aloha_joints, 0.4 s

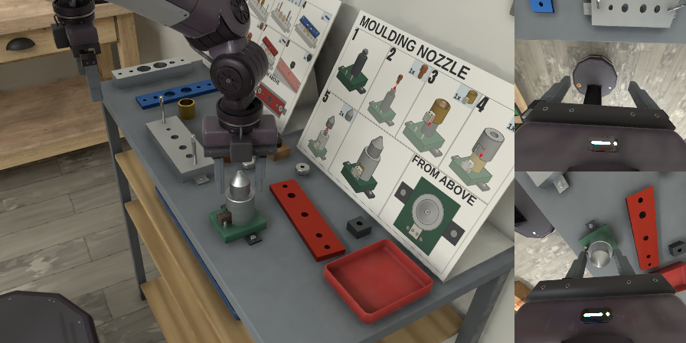R joints -58 141 28 85 -50 28 -116, 541 -354 89, 0 2 -100, 93 -36 -1, 52. L joints 115 8 -105 109 -71 19 -170, 374 -31 164, 0 0 -100, 0 -100 0, 110. Torso joints 753. Base. Camera 279 -953 611, 35 72 -60, 90 -43 1
[2.002, 0.144, -1.836, 1.896, -1.244, 0.339, -2.961, 1.00, -1.006, 2.464, 0.481, 1.491, -0.878, 0.491, -2.030, 0.47, 0.753, 0.000, 0.000, 0.000]

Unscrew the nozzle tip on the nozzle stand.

[2.002, 0.144, -1.836, 1.896, -1.244, 0.339, -2.961, 1.00, -1.045, 2.424, 0.567, 1.478, -0.955, 0.452, -1.584, 0.47, 0.753, 0.000, 0.000, 0.000]
